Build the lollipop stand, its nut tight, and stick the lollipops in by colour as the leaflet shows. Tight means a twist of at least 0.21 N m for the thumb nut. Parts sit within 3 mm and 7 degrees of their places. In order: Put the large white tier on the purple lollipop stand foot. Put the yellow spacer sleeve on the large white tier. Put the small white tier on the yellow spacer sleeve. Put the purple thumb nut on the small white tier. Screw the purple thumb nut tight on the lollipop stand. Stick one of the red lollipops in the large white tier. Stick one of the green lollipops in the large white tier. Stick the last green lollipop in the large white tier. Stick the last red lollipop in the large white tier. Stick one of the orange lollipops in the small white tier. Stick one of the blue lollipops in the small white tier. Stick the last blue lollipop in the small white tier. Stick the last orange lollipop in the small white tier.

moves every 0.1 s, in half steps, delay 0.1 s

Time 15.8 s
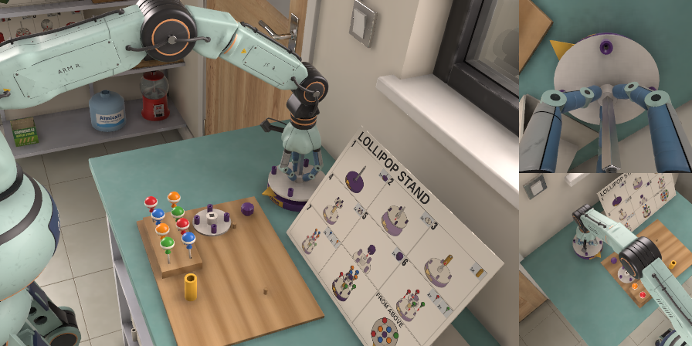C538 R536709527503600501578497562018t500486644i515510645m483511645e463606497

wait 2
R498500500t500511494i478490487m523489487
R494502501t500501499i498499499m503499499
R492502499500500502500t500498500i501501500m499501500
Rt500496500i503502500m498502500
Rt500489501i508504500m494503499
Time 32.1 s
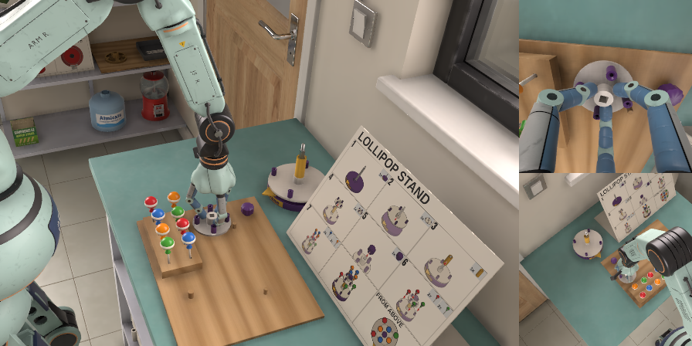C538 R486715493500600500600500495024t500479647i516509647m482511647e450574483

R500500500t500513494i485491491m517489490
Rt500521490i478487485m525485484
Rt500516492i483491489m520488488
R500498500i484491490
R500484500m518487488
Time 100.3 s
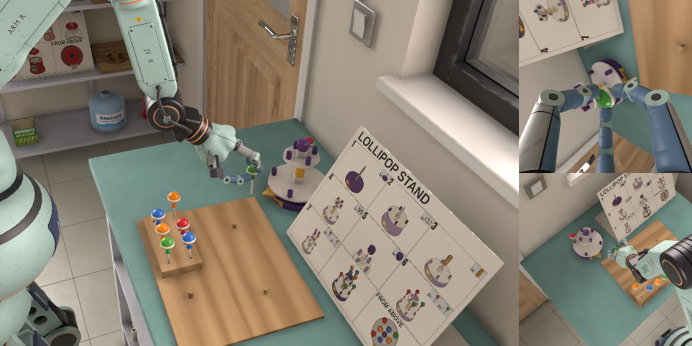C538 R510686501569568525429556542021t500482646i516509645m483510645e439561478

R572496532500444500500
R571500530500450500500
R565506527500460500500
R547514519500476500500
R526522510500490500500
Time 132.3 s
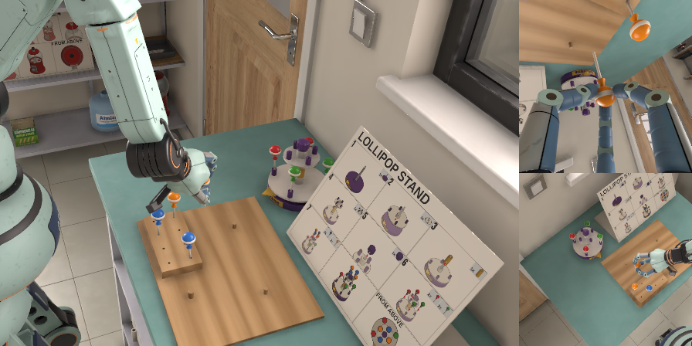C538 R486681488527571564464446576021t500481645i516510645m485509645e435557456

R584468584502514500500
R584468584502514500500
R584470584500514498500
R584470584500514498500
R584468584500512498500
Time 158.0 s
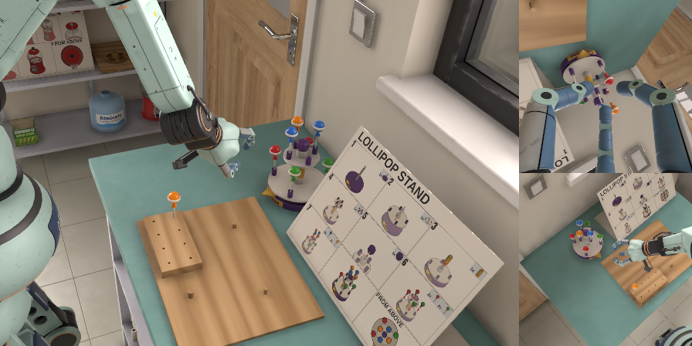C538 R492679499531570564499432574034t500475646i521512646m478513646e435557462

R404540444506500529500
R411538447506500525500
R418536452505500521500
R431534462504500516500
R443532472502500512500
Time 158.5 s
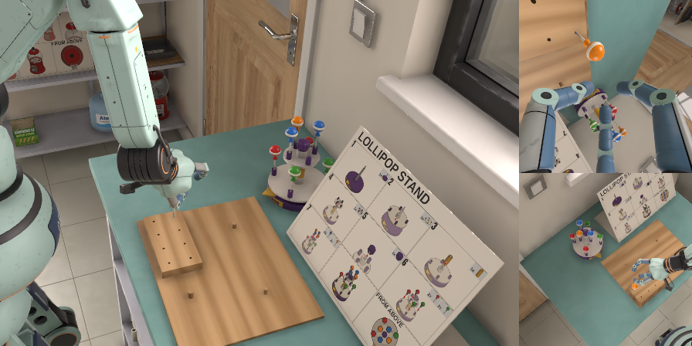C538 R468689486517571569514429569034t500475646i521512646m478513646e438560451

R464530489501498508500
R484528504501498504500
R495520507
hold
hold
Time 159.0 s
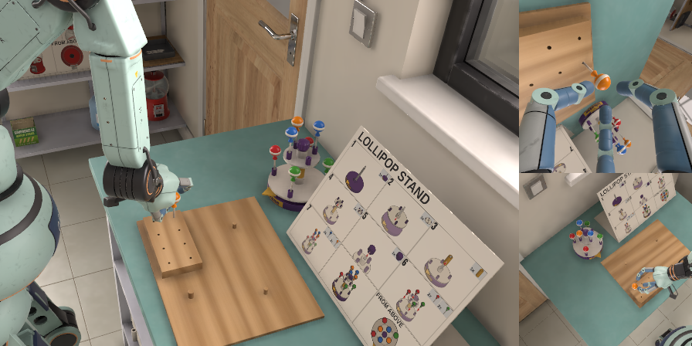C538 R463694485514571569516429569034t500475646i521512646m478513646e442564448

R502516512
R504532524
R504534526
R503526520
R500514510
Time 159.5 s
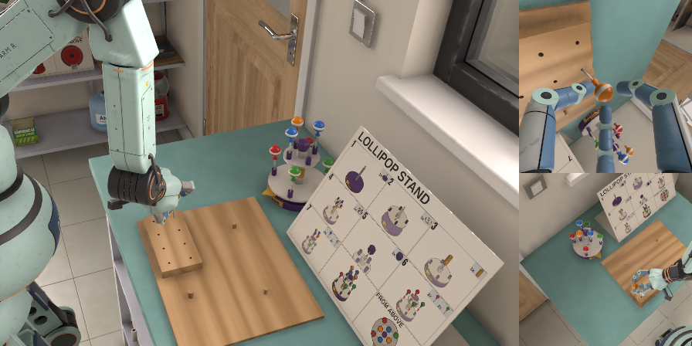C538 R464701490514571569516429569034t500475646i521512646m478513646e448570451

R500504502
R500500500
hold
Rt500504500i497498500m504498500
hold
Rt500504500m504498500
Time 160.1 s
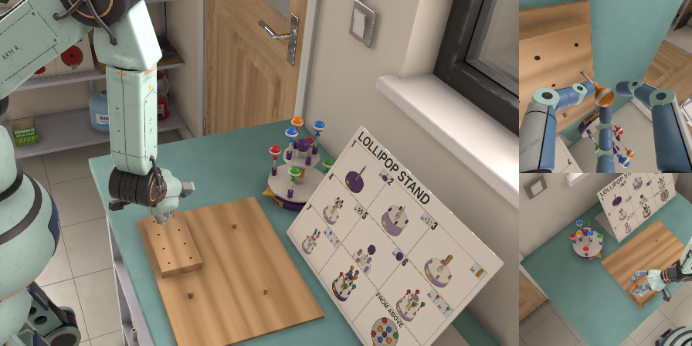C538 R464701490514571569516429569029t500478646i520511646m481511646e449570451

Rt500504500i497498500m503498500
Rt500503499i496498499m504497498
Rt500507497i490495496m511493495
R500496500t500509496i489494494m513492493
R500480500t500510495i488493493m514492492
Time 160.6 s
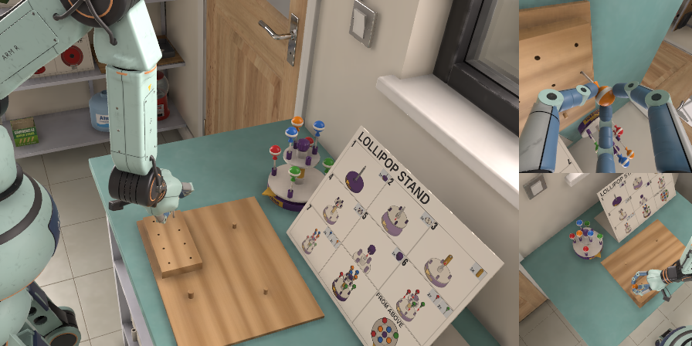C538 R464701490514571569516429569022t500480646i516509645m484510646e449570451

R504462501t500510495m513492493
R522448509500502500500i489494494
R545440519500506500500
R576442531500512500500
R601450539502518498500
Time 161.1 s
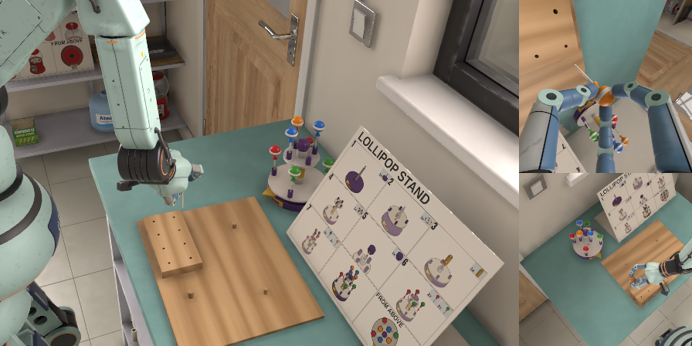C538 R474688494517571568519430568021t500481645i516509645m484509646e439559457

R612456546504524497500t500511496i488493494m514492493
R612458546504526497500t500512494i486492492m516491491
R616458545503528495500t500514493i484491491m518489489
R614460545501530496500t500515493i483490491m519489489
R616460547502530498500i483490490m519488489
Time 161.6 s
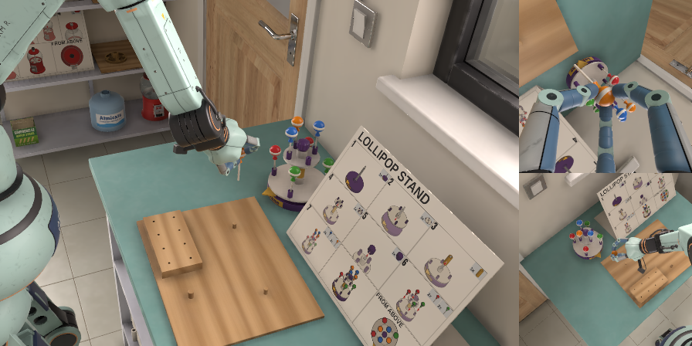C538 R506676506535569563534428561021t500481645i515509645m484510645e438558467

R614460545504528497500
R606464543503524495500
R595470538501520496500
R581480530502514498500
R566490524502510498500
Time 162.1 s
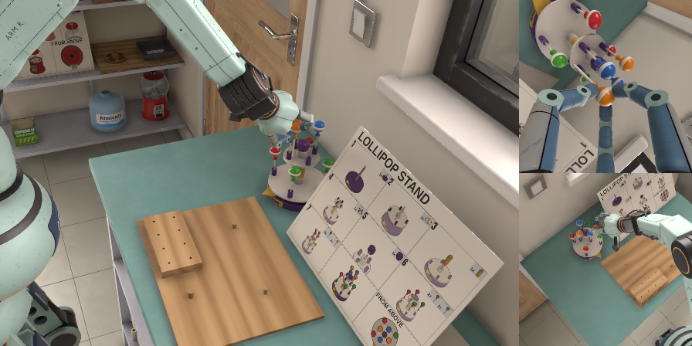C538 R533667517547568556544426552020t500481645i515509645m484509645e442563473

R541508514
R517518505
R506516501t500512494i487491492m515490491
Rt500509496i490493495m512492494
hold
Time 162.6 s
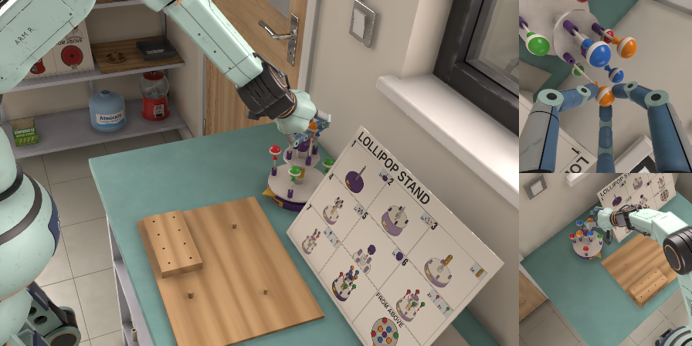C538 R539669519549567556544426551021t500481645i516509645m484509645e446567475

Rt500510496
Rm512492493
R504504497503500504500
R507508495505500507500
R507508495505500507500
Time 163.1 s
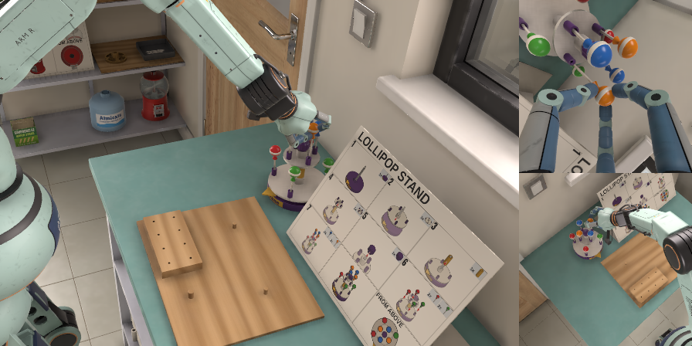C538 R540670519547567557546426549021t500481646i516509645m484509645e447568474

R502506500
R500508500
R500508500
R500508500
R500508500
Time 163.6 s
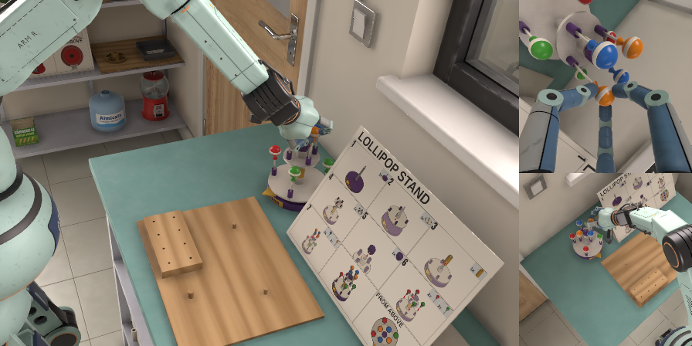C538 R540672518546567558547426548021t500481646i516509645m484509645e448570474

R500510500
R500510500
R500510500
R502510500
R502510500
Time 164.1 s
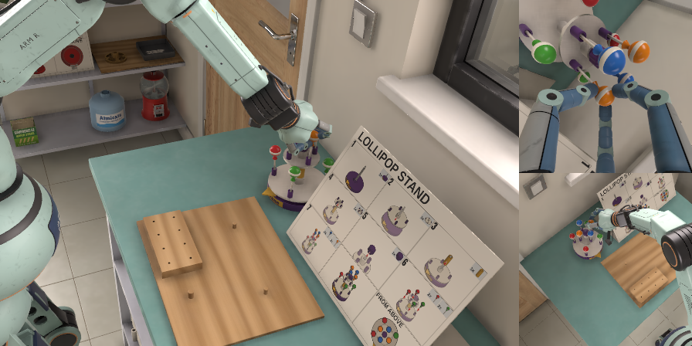C538 R540675518546567558547426548021t500481646i516509645m484509645e450571474

R500510500
R500508500
R500508500t500511495i488490493m514490492
R500500500t500512494i486488491m517489490
hold
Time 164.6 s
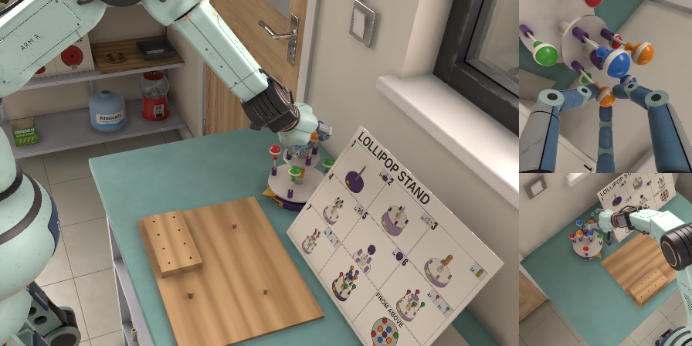C538 R540676518546567558547426548021t500482645i515510645m484510646e450571474

hold
Rt500513494
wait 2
Rt500507497i493494496m509494496
Rt500499500i499500500m501500500
Rt500498500i502501500m498501500
Rt500497500i503501500m497501500
hold
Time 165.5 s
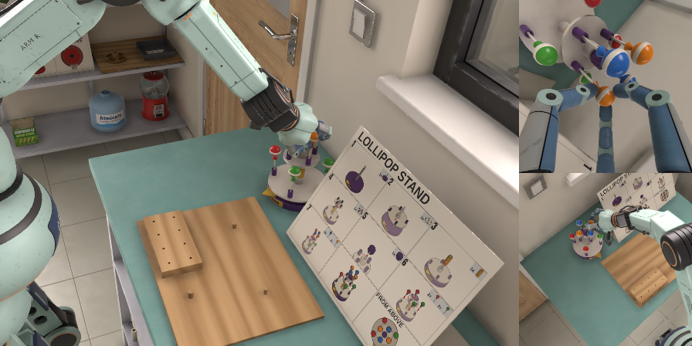C538 R540676518546567558547426548025t500479646i517511645m482511646e450571474

hold
Rt500499500i501501500m499501500
Rt500498501i502501501m498501501
R498494498t500498501i502502501
R495488493t500498501i502501501m498501500
R490480487
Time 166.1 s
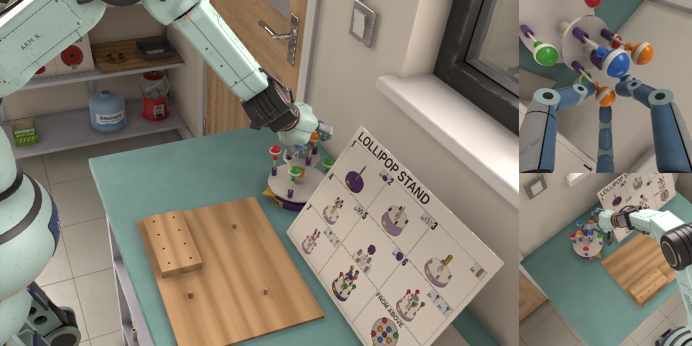C538 R540675518546567558547426548031t500476646i520512646m479512647e449570474

R487472482t500499500i501501500
R482464476
R474454474
R461442472i501500500
R447434472
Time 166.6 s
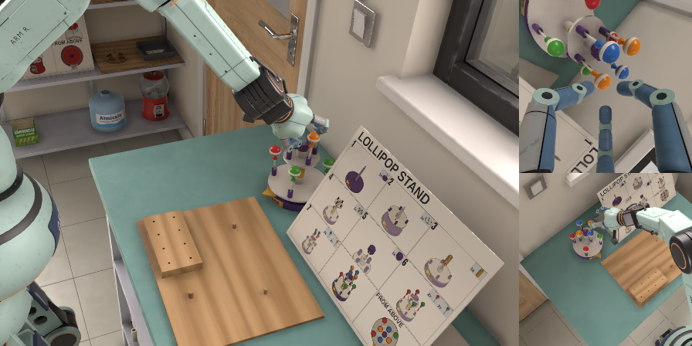C538 R534665512546567558547426548034t500475647i521513646m478513646e440561470

R441434475
R442438480
R453450485
R464462489
R477478493
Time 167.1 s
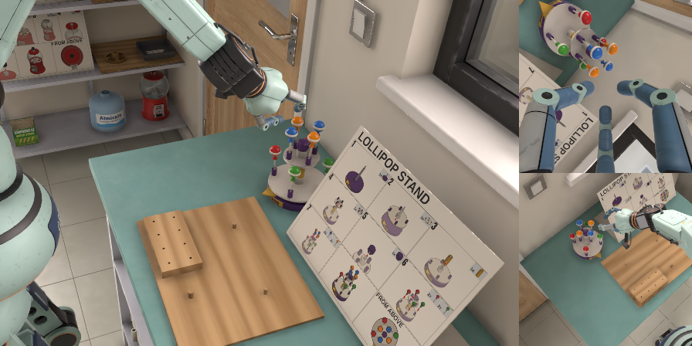C538 R520649506547567558547426548034t500475647i522513646m478513646e424549467

R490490498
hold
hold
hold
hold
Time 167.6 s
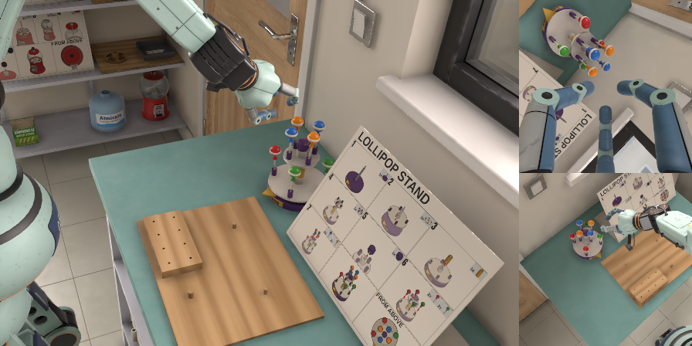C538 R518647506546567558547426548034t500475647i522513646m478513646e422548467

hold
hold
hold
hold
hold
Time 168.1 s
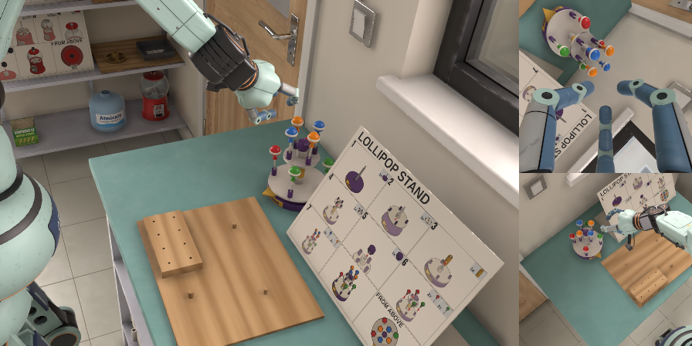C538 R518647506546567558547426548034t500475647i522513646m478513646e422548467

hold
hold
hold
hold
hold
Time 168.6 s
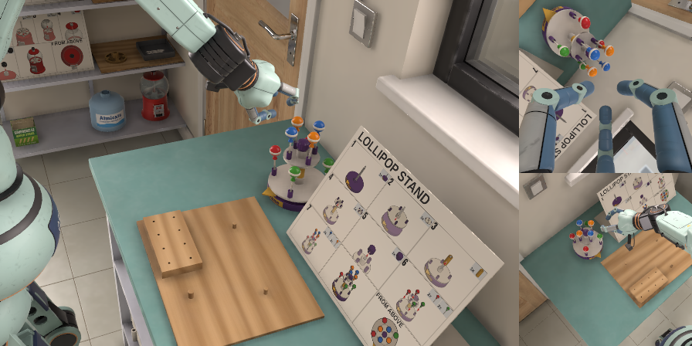C538 R518647506546567558547426548034t500475647i522513646m478513646e422548467

done
